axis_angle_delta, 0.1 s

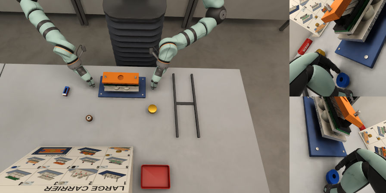R 409 -224 14, 0 0 -100, 77 64 0, 23, tips 13 14 104, 13 64 105, 5 36 62. L 409 110 14, 0 0 -100, -94 34 0, 28, tips 13 -10 105, 13 -66 106, 5 -37 62. Base. Camera 814 41 792, -39 2 -92, -1 100 3

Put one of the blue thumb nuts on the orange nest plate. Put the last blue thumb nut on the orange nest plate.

right position: 0.0 0.0 0.0; gripper: 2.4; thumb: 0.0 0.0 0.0; middle: 0.1 0.0 0.0
left position: 0.1 0.0 0.0; gripper: 2.6; thumb: 0.0 0.0 -0.1; index: 0.0 0.2 0.0; middle: 0.0 0.0 0.0
base: 0.0 0.0 0.0
